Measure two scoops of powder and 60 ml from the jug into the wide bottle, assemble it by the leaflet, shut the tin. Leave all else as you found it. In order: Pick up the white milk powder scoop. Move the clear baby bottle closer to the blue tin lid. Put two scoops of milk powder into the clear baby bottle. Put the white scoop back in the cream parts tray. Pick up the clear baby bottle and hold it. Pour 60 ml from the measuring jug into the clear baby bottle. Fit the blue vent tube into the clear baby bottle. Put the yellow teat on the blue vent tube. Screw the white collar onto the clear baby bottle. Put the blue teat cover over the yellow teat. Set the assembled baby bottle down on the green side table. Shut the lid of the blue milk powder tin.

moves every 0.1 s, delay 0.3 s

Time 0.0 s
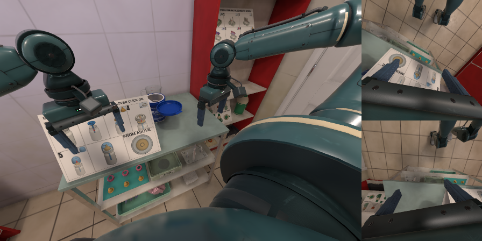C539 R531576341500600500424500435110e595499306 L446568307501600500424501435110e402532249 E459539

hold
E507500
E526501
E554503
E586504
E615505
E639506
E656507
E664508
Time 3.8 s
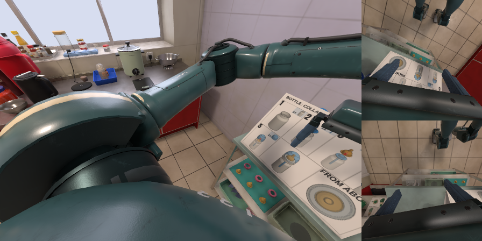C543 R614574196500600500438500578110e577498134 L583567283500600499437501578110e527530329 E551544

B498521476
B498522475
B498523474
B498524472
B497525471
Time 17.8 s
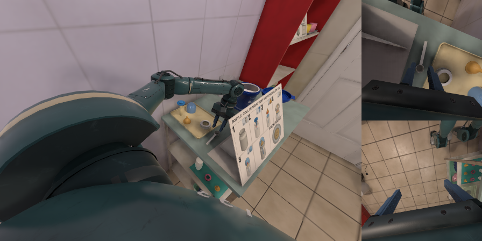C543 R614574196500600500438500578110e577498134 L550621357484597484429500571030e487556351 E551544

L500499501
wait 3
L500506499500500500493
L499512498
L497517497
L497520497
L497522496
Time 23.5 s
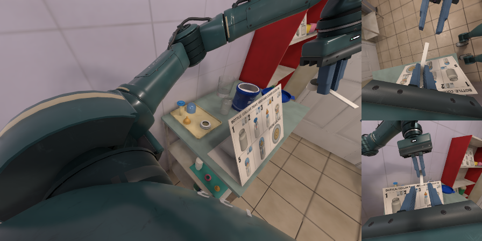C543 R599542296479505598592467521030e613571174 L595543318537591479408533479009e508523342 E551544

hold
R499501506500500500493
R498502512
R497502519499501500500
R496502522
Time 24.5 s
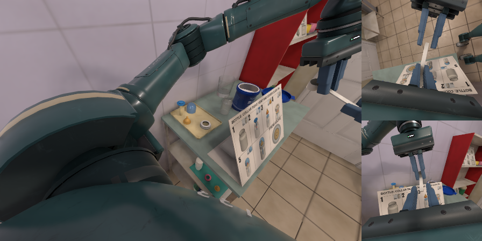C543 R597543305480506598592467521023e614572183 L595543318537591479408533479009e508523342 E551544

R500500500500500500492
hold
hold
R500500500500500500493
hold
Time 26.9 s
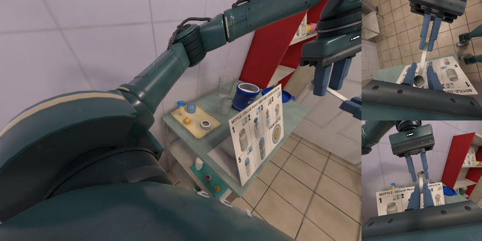C543 R597544307480506598592467521009e614573185 L595543318537591479408533479028e508523342 E551544

L481496535516515498540
L483512540521520497540
L485522541524523498540
L487523539524523499540
L488520537524523501540e480505508
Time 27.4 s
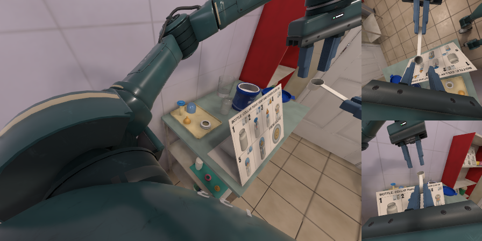C543 R597543307480506598592467521009e614573186 L586536329537592489407537500038e502519344 E551544

L488519535524524502500
L489517534524524502500
L489518532524524503500
L490517531524523505500
L490516530524523506500
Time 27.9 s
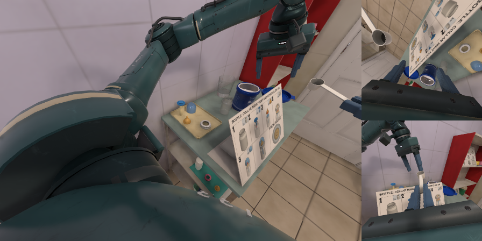C543 R597543307480506598592467521009e614573186 L579547349537592515419524554083e491523349 E551544

L491515529523523507500
L491515528523523508500
L492515526524522509500e483505503
L493516525524522510500e485503502
L493516524524521511500
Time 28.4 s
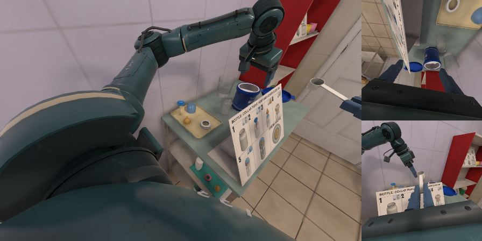C543 R597543307480506598592467521009e614572186 L574556365540584536450487586092e481528352 E551544

L493516523524520511500
L494516521524520512500
L494517521524519514500
L495517520524518515500
L496518519524517516500
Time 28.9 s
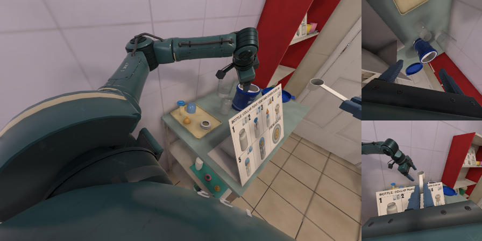C543 R597543307480506598592467521009e614573185 L570564378543572555492443581092e474531353 E551544

L496519517524516516500
L497520516524515517500e499502500
L497520515524514518500
L498520514525513519500
L499523513524512519500
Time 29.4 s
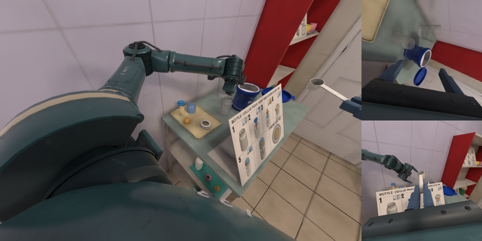C543 R597543307480506598592467521009e614573186 L568574388545556570534417545092e469535354 E551544

L500524512524511520500
L500526510524509521500
L501528507524508521500
L503530505524507522500e524511499
L504532504524506523500e525517497
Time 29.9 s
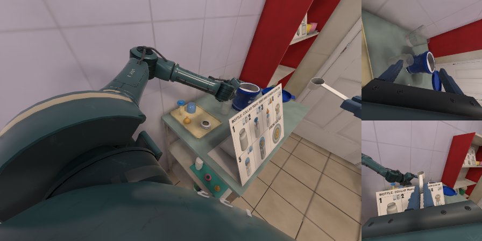C543 R597543307480506598592467521009e614572186 L567586395545539581569427497092e472538354 E551544

L505533502524505523500e528523495
L505536501523503523500e527530493
L505533500521502521500e523530492
L505528499518502518500e518527492
R500498500 L503516500512502512500e512518494
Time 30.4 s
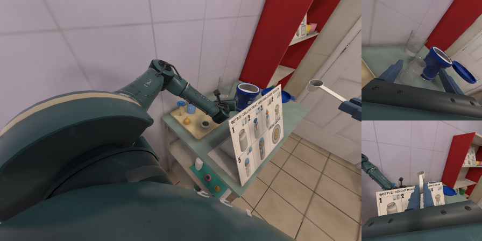C543 R597545307480506598592467521009e614573185 L569604397543519588588471464092e484548353 E551544

L501508500
L500502500501500501500
hold
hold
L502505507499500500488
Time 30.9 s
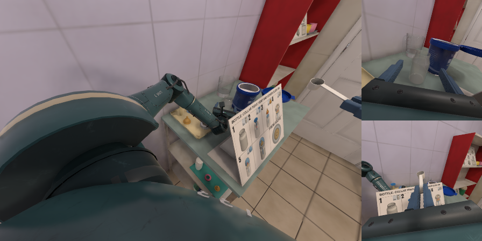C543 R597543307480506598592467521009e614572186 L571613397542508590591501458092e492558350 E551544

L506510514
L509515521
L511516523500500499500
L510512524
L510508522
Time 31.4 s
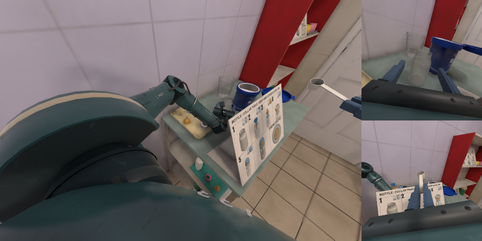C543 R597543307480506598592467521009e614573186 L572615400542509590591501458083e494559349 E551544

L509505520499500500500
L509504518
L508503516
L506502513
L503501506
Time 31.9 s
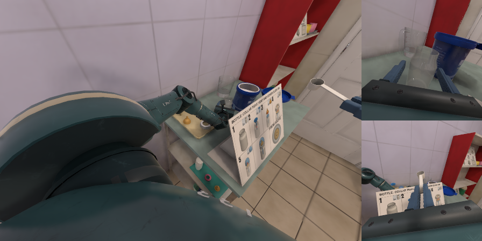C543 R597543307480506598592467521009e614573186 L577621413542509590591500458080e501566344 E551544

L501500501
hold
L500499501500500500460
L500500500500500500460
L500500500500500500460
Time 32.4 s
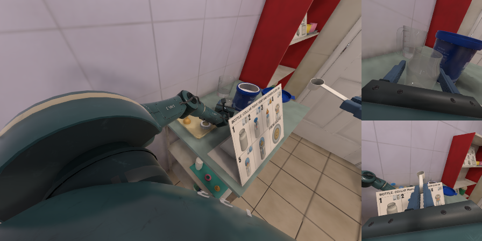C543 R597543307480506598592467521009e614573186 L580622418542509590591500458080e505569341 E551544

L500500500500500500460
L500500500500500500490
L500500500500500500490
L500500500500500500490
hold
hold
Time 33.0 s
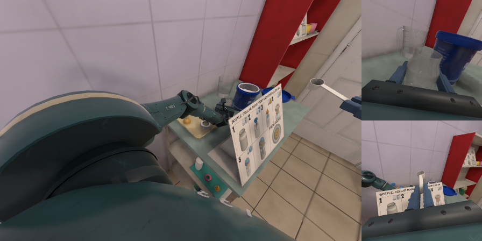C543 R597543307480506598592467521009e614573186 L580622418542509590591500458064e505569341 E551544

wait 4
L500501499
hold
hold
L500494500
L500485500
L499474501
L499468500501501500500e488474514
L496463497501505500500e478467517
L492462493500509500500e466466519
L487470489500515500500e452475518
